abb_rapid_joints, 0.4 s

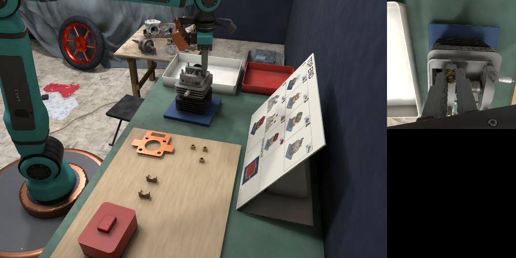R joints -7 2 98 0 80 -165, 674 71 959, 1 0 -100, -15 -99 0, 12. Camera 543 -861 1442, 8 77 -63, 100 -10 0
MoveAbsJ [-6.7,1.9,97.7,-0.2,79.9,-164.9], vmax, fine, tool0;
g_MoveTo 12.3;

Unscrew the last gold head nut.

MoveAbsJ [-6.7,2.0,97.7,-0.2,80.0,-163.1], vmax, fine, tool0;
g_MoveTo 27.3;
